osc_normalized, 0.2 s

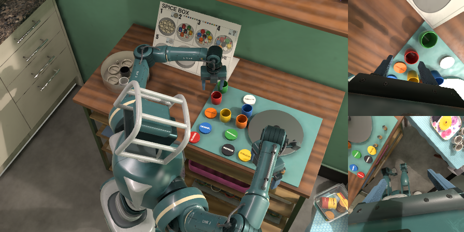R 351 -225 1131, 0 0 -100, 0 -100 0, 110. L 470 329 908, -1 0 -100, 90 -43 -1, 68. Base. Camera -147 -690 2348, 22 54 -81, 90 -43 -4

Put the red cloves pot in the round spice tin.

[0.000, 0.000, 0.000, 0.000, 0.000, 0.000, -1.00, 0.075, -0.077, -0.071, 0.000, 0.000, 0.000, -0.24, 0.000, 0.000, 0.000]
